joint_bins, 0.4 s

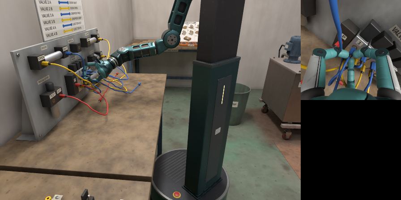R joints -57 9 72 70 -44 23, 320 500 954, 49 76 -42, 85 -52 4, 11, tips 0 -14 135, 12 7 135, -12 7 135. Torso joints 825. Base. Camera -689 864 1290, 71 -56 -42, -63 -78 -2

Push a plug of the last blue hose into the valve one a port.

129 130 126 128 127 127 0 128 130 128 127 127 128 130 126 127 128 128 128 128
